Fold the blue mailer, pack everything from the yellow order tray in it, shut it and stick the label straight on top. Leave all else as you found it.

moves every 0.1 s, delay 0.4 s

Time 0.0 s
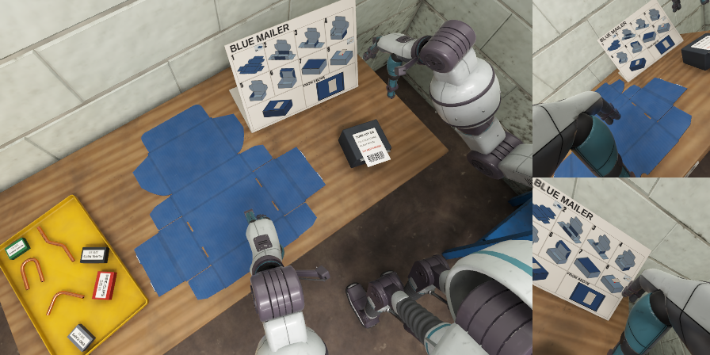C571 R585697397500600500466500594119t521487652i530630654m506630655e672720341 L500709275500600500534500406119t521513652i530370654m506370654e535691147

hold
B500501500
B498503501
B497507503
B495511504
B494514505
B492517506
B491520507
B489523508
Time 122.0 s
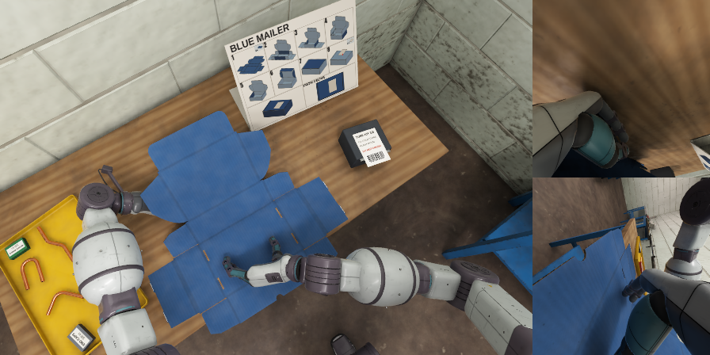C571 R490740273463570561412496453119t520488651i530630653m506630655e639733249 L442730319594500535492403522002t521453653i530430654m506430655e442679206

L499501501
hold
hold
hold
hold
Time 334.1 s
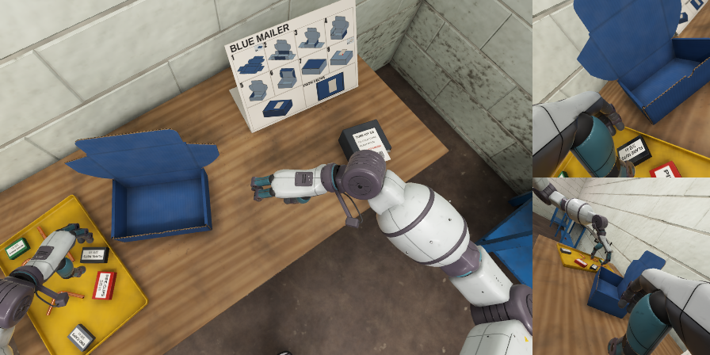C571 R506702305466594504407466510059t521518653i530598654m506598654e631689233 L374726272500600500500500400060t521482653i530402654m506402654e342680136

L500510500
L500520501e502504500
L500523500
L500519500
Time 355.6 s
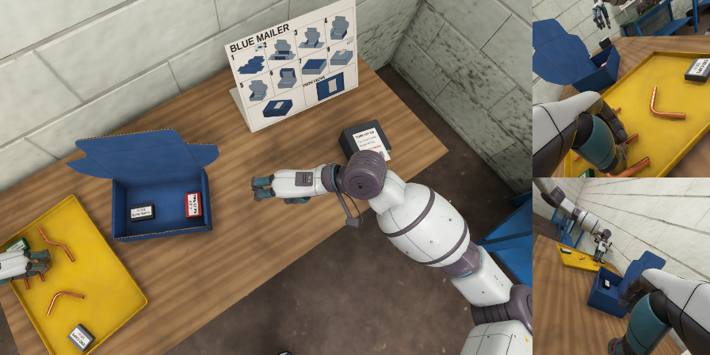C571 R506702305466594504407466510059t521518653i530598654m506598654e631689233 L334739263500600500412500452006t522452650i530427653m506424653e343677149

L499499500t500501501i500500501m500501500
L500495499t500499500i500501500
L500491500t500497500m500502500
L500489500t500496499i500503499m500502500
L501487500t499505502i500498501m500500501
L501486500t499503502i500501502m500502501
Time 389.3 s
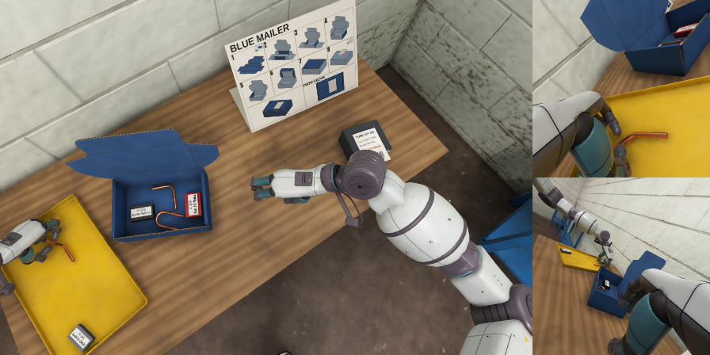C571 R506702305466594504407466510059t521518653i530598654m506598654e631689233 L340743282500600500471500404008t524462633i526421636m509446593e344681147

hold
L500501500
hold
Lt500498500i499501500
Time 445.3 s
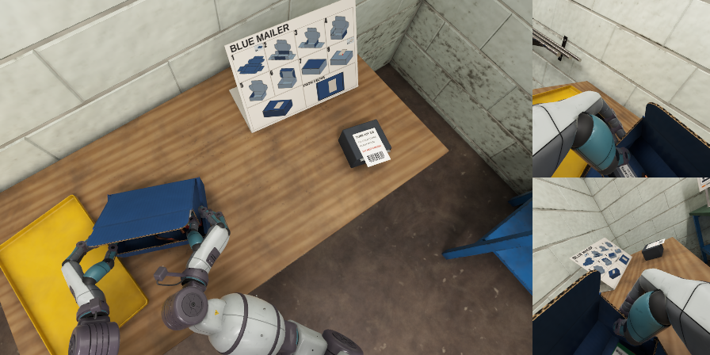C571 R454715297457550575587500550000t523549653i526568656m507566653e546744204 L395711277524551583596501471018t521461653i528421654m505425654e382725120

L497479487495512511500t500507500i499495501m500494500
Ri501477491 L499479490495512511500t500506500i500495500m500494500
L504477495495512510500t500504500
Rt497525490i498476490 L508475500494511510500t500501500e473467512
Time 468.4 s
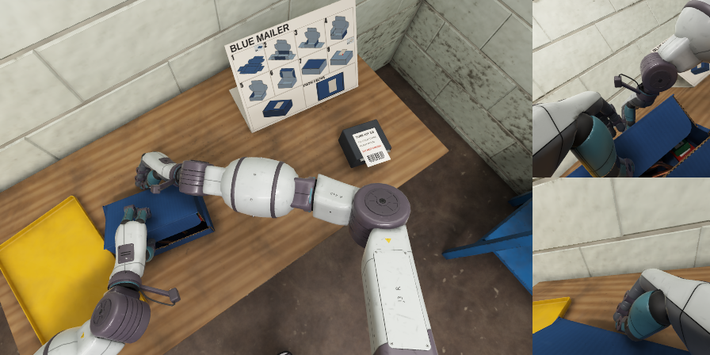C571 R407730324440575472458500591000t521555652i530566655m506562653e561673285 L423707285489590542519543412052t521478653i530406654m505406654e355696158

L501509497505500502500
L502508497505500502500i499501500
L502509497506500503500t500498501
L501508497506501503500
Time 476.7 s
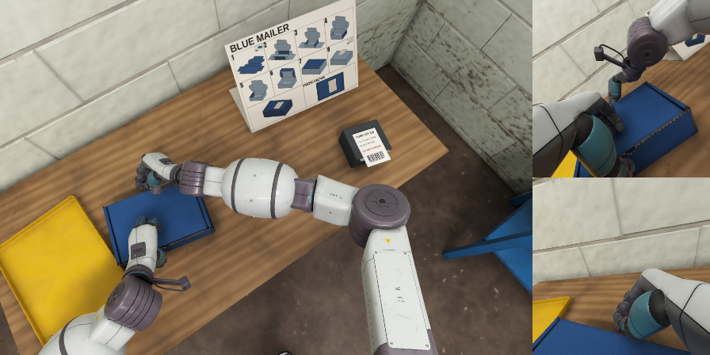C571 R407731324439575472458499591000t520555652i530566655m506562653e561673284 L427721279494599515532516407052t521478653i530406654m506406654e361700164

R520474510504502500500 L492481503502508500500t500496500i500504500m500505500
R530474508506502499500 L487481504503513500500t500496500i500505500m500506500
R535473507507503499500 L484481507503516499500t500496500i500505500m500506500
R536471507508503500500 L483481510503516499500t500495500i500505500m500505500e479475485
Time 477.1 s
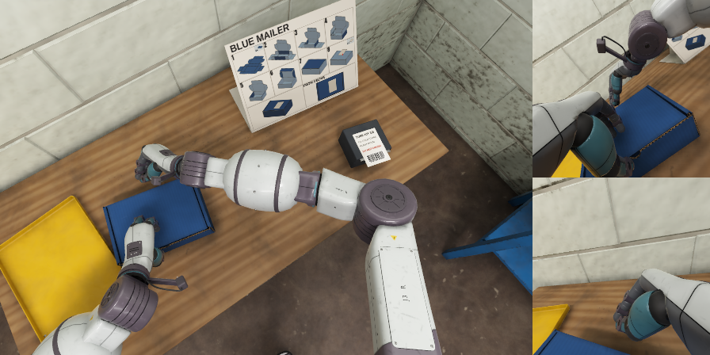C571 R410723328439575473458499591000t520555652i530566655m506562653e563669286 L426716279495599515531516406046t521475653i530408654m506409655e360699165

R536473507508503500500 L482486516504516499500i500504500m500506500
R536475508508503499500e534487493 L482490521504516499500t500495500i500505500m500506500
R538481504508503499500 L481492524504516499500t500496500i500504500m500506500
R541485499508503499500 L481491525504516499500t500494500i500505500m500506500
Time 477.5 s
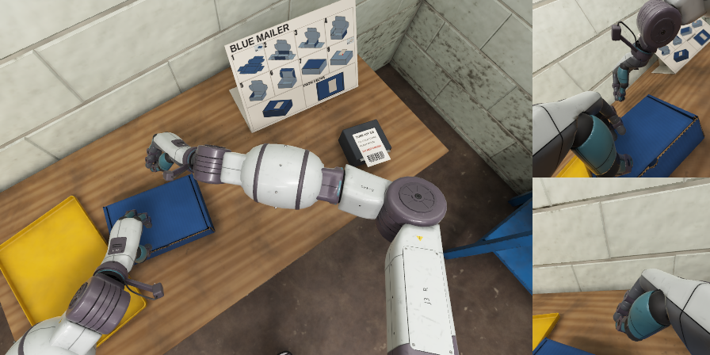C571 R422711332439577483462491592000t520555652i530566655m506562653e574664285 L421708282498598520512520403035t522471653i530414654m506416655e353692161

R543491495509503499500 L482492525504516499500t500492500i500507500m500506500
R543492494509504499500e540498481 L481491525504515499500t500495500i500504500m500506500
R543493493509504499500 L481492524504515499500t500495500i500505500m500506500
R544492493510503500500 L482493523504515499500t500495500i500505500m500506500
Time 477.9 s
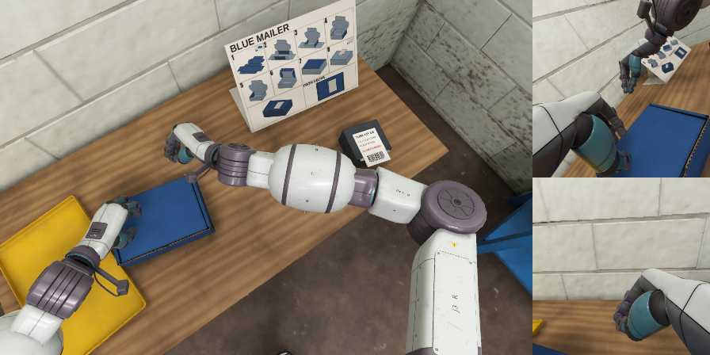C571 R439701335439579496466479592000t520555652i530566655m506562653e590660282 L413703291503597524489525404024t522465653i530419654m506423655e347683158

R545494494510503499500 L488495515503509500500m500506500
R545494495509504499500e538491475 L496498505501503500500t499495500i500505500
R544493494509504500500 Lt500495500i500505500
R543491493509503500500t502511496i499488495 Lt500495500i500505500
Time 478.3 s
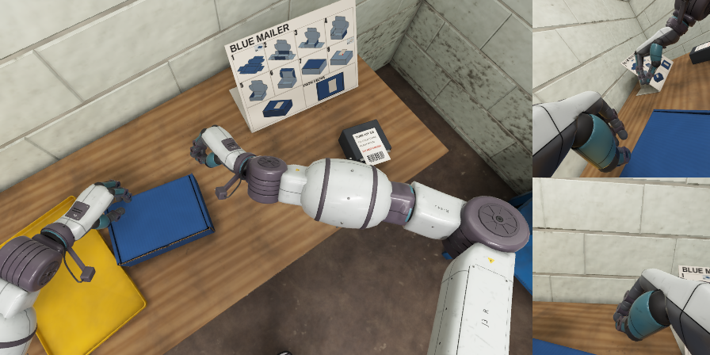C571 R460697333441579513472465589000t520555652i530566655m506562653e611659270 L405699303511595528465530411009t522458653i530426655m506431655e344675162

R544496493509503499500 Lt500498500i500502500
R545499494510504499500t503512495 Lt500493497i500504498m500503498
R545504493510504499500t502507497i500492496m500500499 Lt501484494i499510496m500506497
R544506493509504499500t502501499i500496498m500502500e528482472 Lt503476491i499515494m501508496
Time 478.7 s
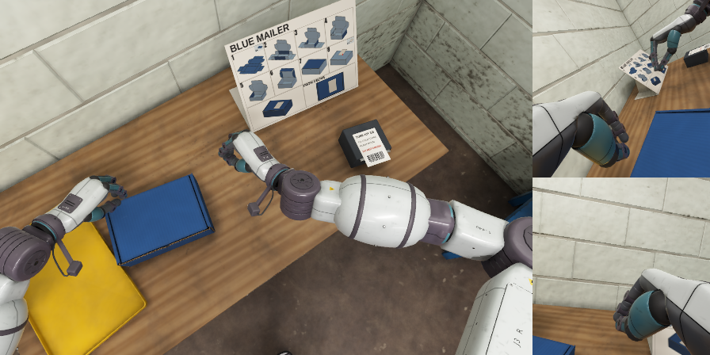C571 R480693330442577527476453585000t520555652i530566655m506562653e627656259 L404699304512595529463531413000t522452654i530432655m506435655e344674163

R544507493509504499500t501492501i500504499m500508501 Lt503477491i499516494m501507497
R544507493509504499500t501494502i500502500m500505502
R544509493509504499500t501492502i500504500m500507501 Lt503479491i500516493
R544508494509503500500m500503500
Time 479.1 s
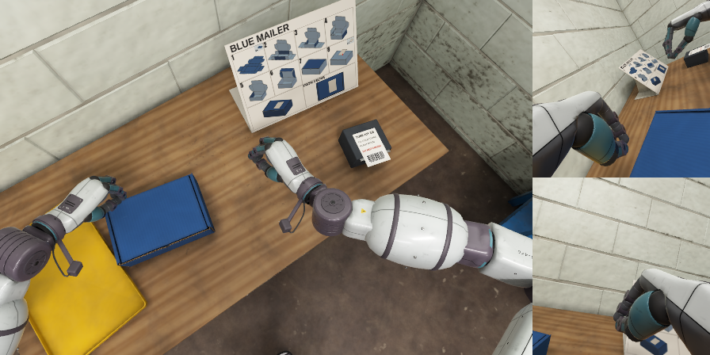C571 R499693328446573542480441578000t521554652i530566655m506563653e641650246 L404699304512595529463531413000t521447652i529434654m506438653e344674162

R544509494509503500500t500494500i500505500m500505500
R544509494510504499500t500499500i500501500m500501500
R544509493510504499500t500497500i500503500m500503500 Lm500505497
R544509493509504499500t500499500i500501500m500501500
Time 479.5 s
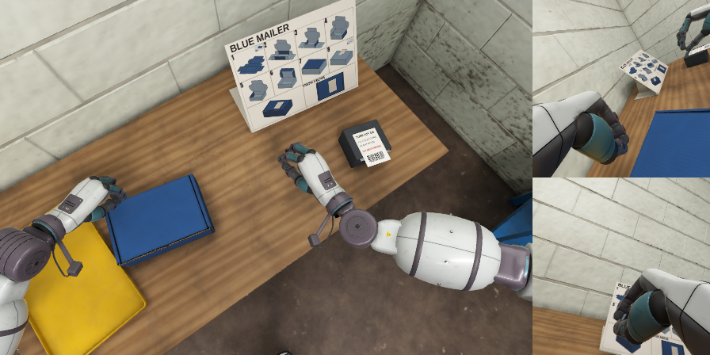C571 R516696326449568553484432571002t521547653i530569654m506569655e648642237 L404699304512595529463531413000t521446652i530435654m506439653e344674162

R543512494509504499500t500495500i500505500m500505500
R542514495509505499500t500499500i500501500m500501500
R542517496509505499500t500496500i500504500m500504500
R541519496509504499500t500499500i500501500m500501500
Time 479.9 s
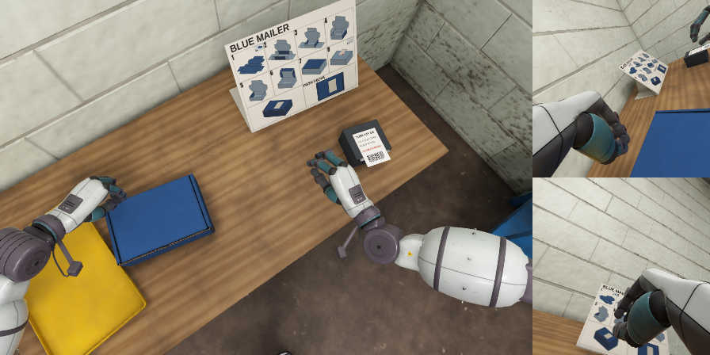C571 R535698323452559565486422561008t521543654i530572654m506573654e653632229 L404699304512595529463531413000t521446652i531435654m506439653e344674162

R542519497510504499500t500496500i500505500m500504500
R543519497510505499500t500499500i500501500m500501500
R543520497509505500500t500496500i500504500m500504500
R542520497509505500500t500499500i500501500m500501500
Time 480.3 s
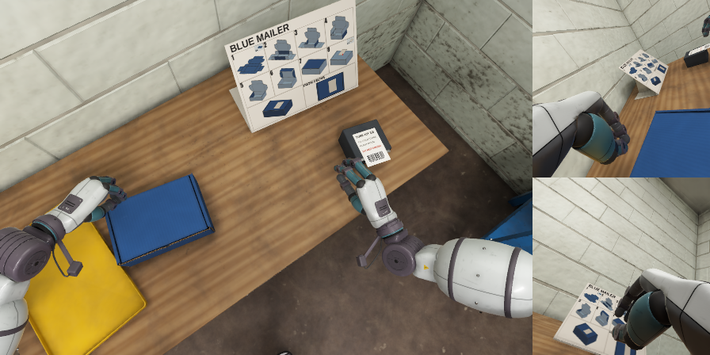C571 R556705320458549576488414549016t521540653i530576654m506577654e655625226 L404699304512595529463531413000t521446652i531435654m506439653e344674162

R540521497509505499500t500496500i500504500m500504500
R536521499509504499500t500493500i500506500m500506500
R528521507507504499500i500506500m500506500
R520520514505504499500
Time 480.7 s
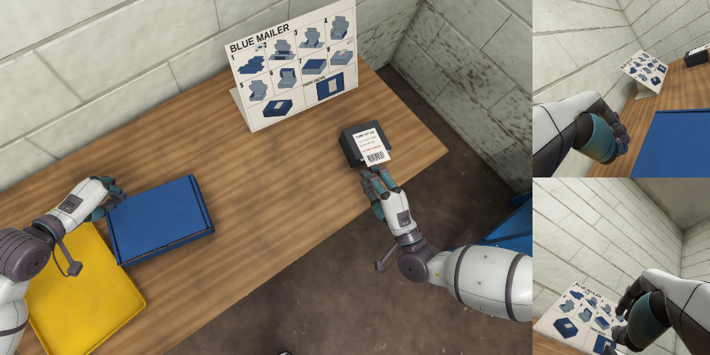C571 R574712318462538584491408537022t521537653i530580654m506580654e655628226 L404699304512595529463531413000t521446652i531435654m506439653e344674162

R515520518505503499500
R513518517504503500500
R508511511502502500500
hold
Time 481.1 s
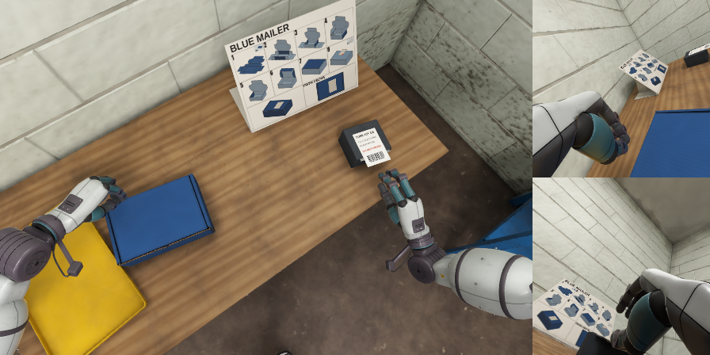C571 R586719320466530589491405529034t521531654i530585654m506585654e655633227 L404699304512595529463531413000t521446652i531435654m506439653e344674163

hold
R500500499
hold
hold
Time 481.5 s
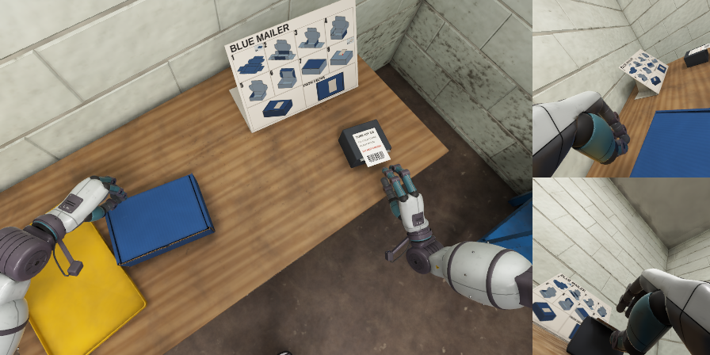C571 R590725326468526591491403524035t521530653i530586654m506586654e653642229 L404699304512595529463531412000t521446652i531435654m506439653e344674163

R497500509t501503500
R494500517t501507499i500498500m500499500
R493501520t501503500i500499500
R494502519t500504500i500496500m500495500e495508507
R495501516i500496500m500495500
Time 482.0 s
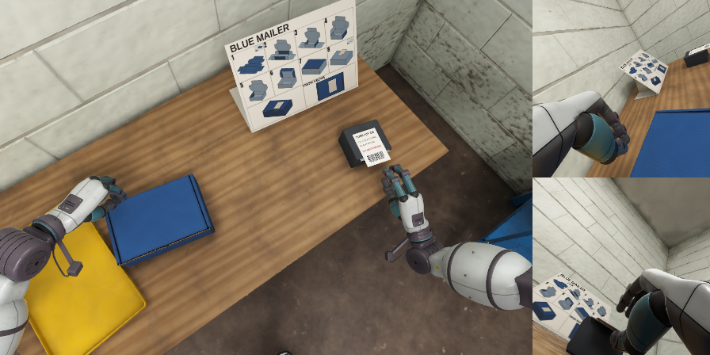C571 R590725326468526591491403524035t521530653i530586654m506586654e653643229 L404699304512595529463531413000t521446652i531435654m506439653e344674163

R496501513t500503500i500496500m500495500
R497501510t500500499i500498500m500499500
R497501509t500506498i500497499m500498499 L500500500
Rt500501500i500499500m500499500
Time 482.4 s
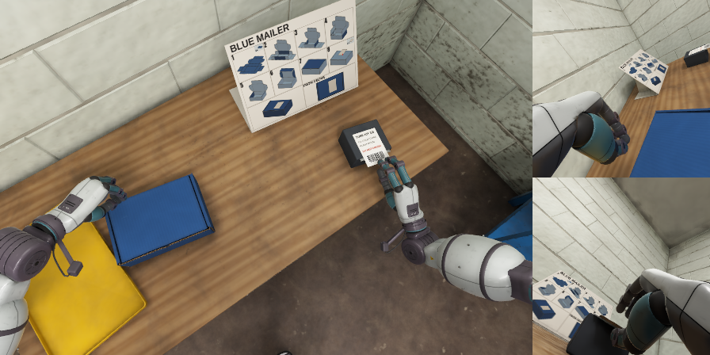C571 R588725333468526591491403524029t522534653i530584654m506584654e651646231 L404699304512595529463531412000t521446652i531435654m506439653e344674163

hold
Rt501506499i500495499m500497499
Rt501515496i499489497m500494498
Rt500498500i500501500m500501500
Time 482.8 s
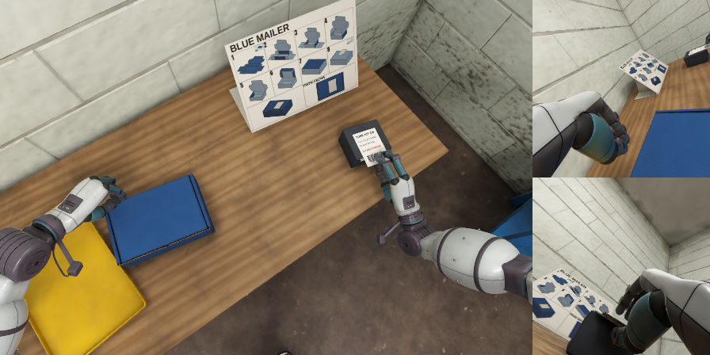C571 R586725338468526591491403524020t522539652i530580654m506580654e650648232 L404699304512595529463531413000t521446652i531435654m506439653e344674163

Ri500503501m500502501
R500500501t499494503i500504502m500500502
R499499503i500498501m500496501
R499499503t500504500m500495500
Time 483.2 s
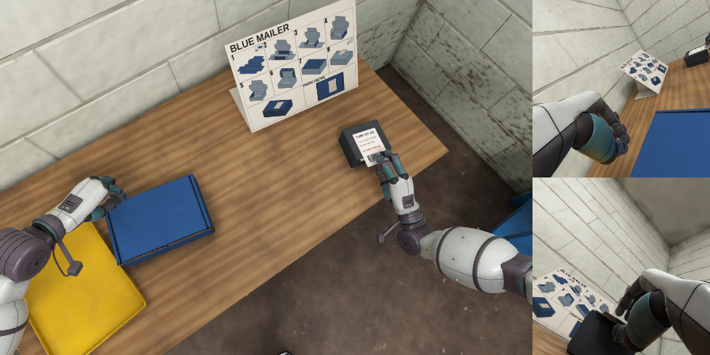C571 R586725338468526591491403524006t522547651i530572652m506575653e650648232 L404699304512595529463531413000t521446652i531435654m506439653e344674163

Rt500506500i500495500m500494500
Ri500495500m500494500
Rt500504500i500495500m500495500
Rt500504500i500495500m500494500
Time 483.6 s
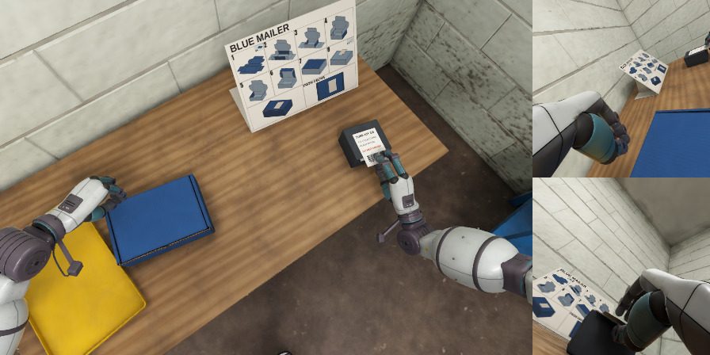C571 R586725339468526591491403524016t521540653i530577654m506576655e650648232 L404699304512595529463531413000t521446652i531435654m506439653e344674163

Rt500504500i500495500m500495500
Rt500504500i500494500
Rt500503499i500498499m500498499
Rt501511496i500494497m500496497
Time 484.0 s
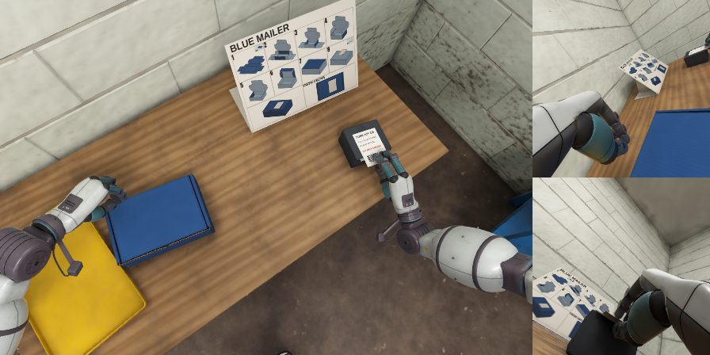C571 R586725339468526591491403524003t522546653i530571655m506569655e650648232 L404699304512595529463531413000t521446652i531435654m506439653e344674163

Rt502519493i500490495m500493496
Rt502520492i499488495m500492496
Ri499488495m501491496
R500501500
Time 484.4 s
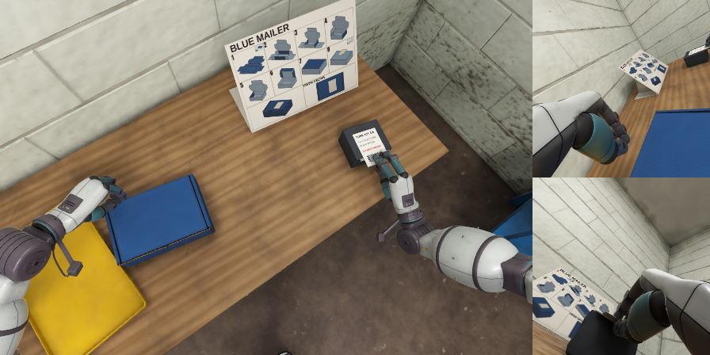C571 R586725339468526591491403524000t522547654i530566655m506566656e650648232 L404699304512595529463531413000t521446652i531435654m506439653e344674163

hold
hold
R500498500
R501494499
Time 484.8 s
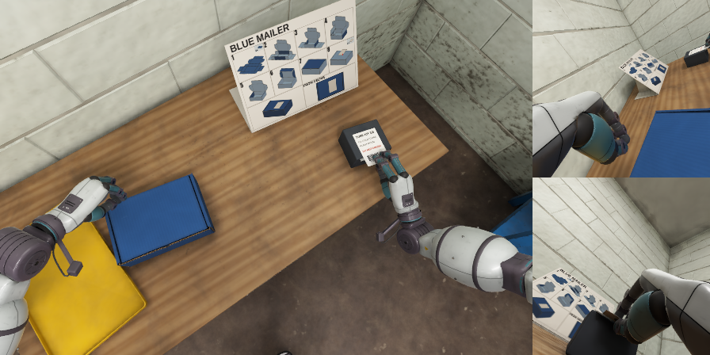C571 R586725339468526591491403524000t522550653i529566654m505566655e650648232 L404699304512595529463531413000t521446652i531435654m506439653e344674163

R501493499
R500493499
R500493499
R500492499
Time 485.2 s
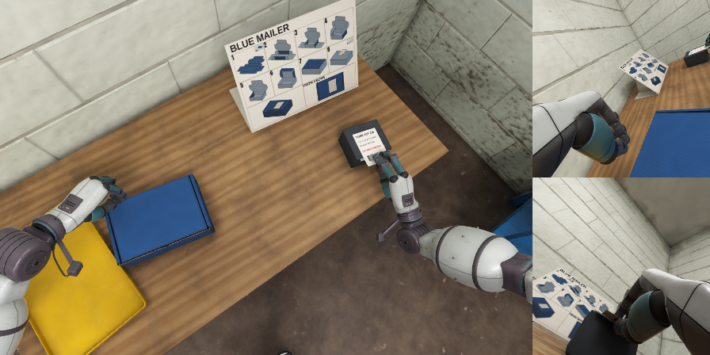C571 R586725339468526591491403524000t522550652i529566654m506566655e650648232 L404699304512595529463531413000t521446652i531435654m506439653e344674163

R501493499
R501493499
hold
hold
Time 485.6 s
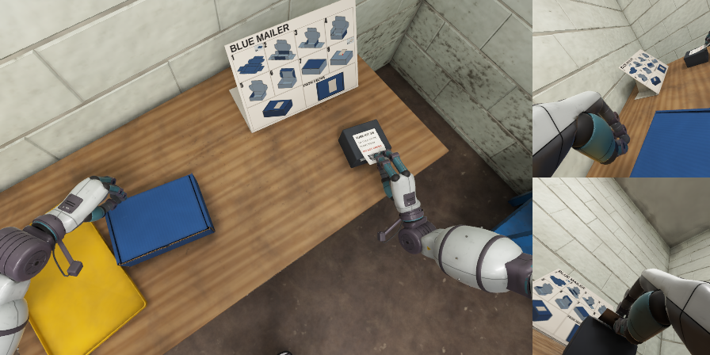C571 R586721339469526591491403524000t522551652i529566654m506565655e651645231 L404699304512595529463531413000t521446652i531435654m506439653e344674163

hold
R499493500
R499486500
R499482499
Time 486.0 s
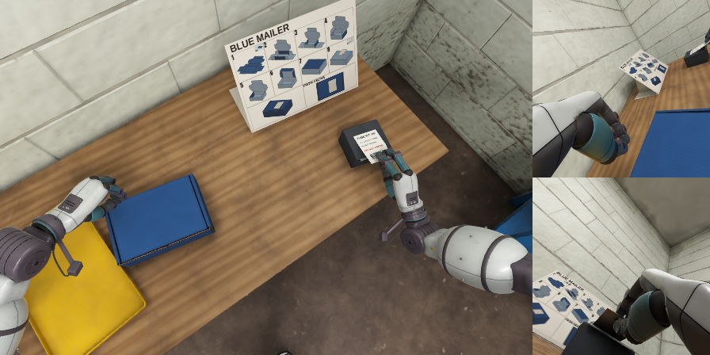C571 R586719339469526591491403524000t522551652i529566654m506565655e651643231 L404699304512595529463531413000t521446652i531435654m506439653e344674163

R498483498
R496483498
R492483498
R484484495
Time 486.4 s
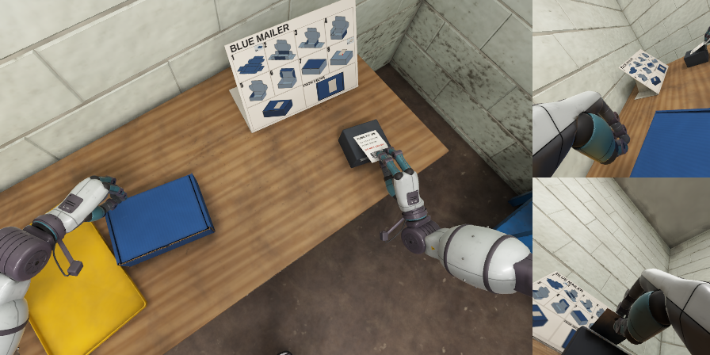C571 R586715339469526591491403524000t522551652i529566654m506565655e652640230 L404699304512595529463531413000t521446652i531435654m506439653e344674163

R476484492
R472483490499499500500
R472483490
R469488490499499499500
